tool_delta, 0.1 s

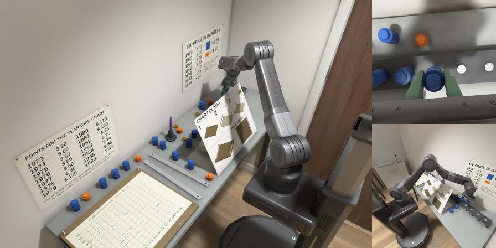R 245 925 1471, -20 97 16, 60 0 80, 33. Base. Camera 1011, 0 62 78, 100 -1 0

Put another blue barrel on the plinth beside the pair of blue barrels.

R499500503500500500469 B500500500
